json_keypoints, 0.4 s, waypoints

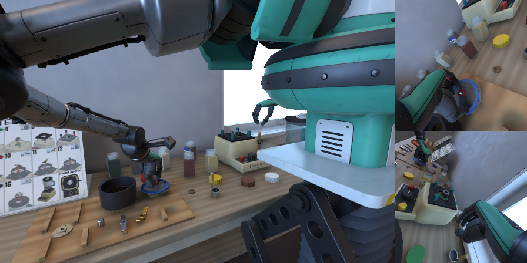R 539 -271 150, 12 24 -96, 42 87 26, 10, tips 15 35 124, 21 59 125, 4 60 125, -12 60 122, -27 62 109. L 372 290 30, 0 0 -100, -87 50 0, 8, tips 18 -30 107, 19 -62 108, 7 -45 65, -10 -42 57, -22 -41 52. Base. Camera -214 372 343, 90 -36 -24, -38 -92 -3
{"right": {"points": [525.3, -299.0, 265.8, 533.1, -283.5, 146.2, 545.6, -257.8, 154.0], "thumb": [15.2, 34.7, 124.4], "index": [20.8, 59.0, 125.3], "middle": [3.8, 59.6, 125.3], "ring": [-12.3, 59.8, 122.0], "little": [-27.2, 61.6, 109.2]}, "left": {"points": [372.0, 290.4, 149.8, 359.5, 296.9, 29.8, 384.0, 282.8, 29.8], "thumb": [17.7, -30.1, 106.8], "index": [18.6, -61.8, 107.8], "middle": [6.6, -45.0, 65.0], "ring": [-9.8, -42.3, 57.3], "little": [-21.5, -40.9, 52.2]}, "base": [0.0, 0.0, 0.000]}

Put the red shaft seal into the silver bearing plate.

{"right": {"points": [525.4, -299.0, 265.9, 533.1, -283.5, 146.2, 545.7, -257.7, 154.0], "thumb": [15.1, 34.7, 124.5], "index": [20.8, 59.1, 125.0], "middle": [3.8, 59.4, 125.0], "ring": [-12.4, 59.8, 122.1], "little": [-27.3, 61.5, 109.2]}, "left": {"points": [372.0, 290.7, 144.5, 363.1, 295.3, 24.5, 380.4, 285.2, 24.5], "thumb": [17.5, -32.8, 105.2], "index": [19.3, -56.8, 105.2], "middle": [6.6, -45.0, 64.9], "ring": [-9.9, -42.5, 57.0], "little": [-21.2, -40.9, 52.2]}}
